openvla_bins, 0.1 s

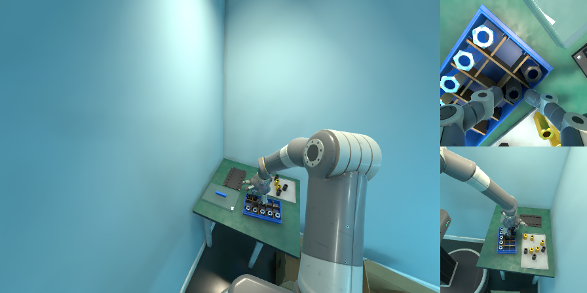R 218 298 876, -2 75 66, -36 -62 70, 29, tips 0 -27 176, 30 110 168, 0 25 178, -30 110 168. Base. Camera 1637, 0 -79 -62

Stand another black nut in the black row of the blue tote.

131 122 125 128 127 127 49 128 128 128 128 130 126 128 128 128 128 131 126 128 128 128
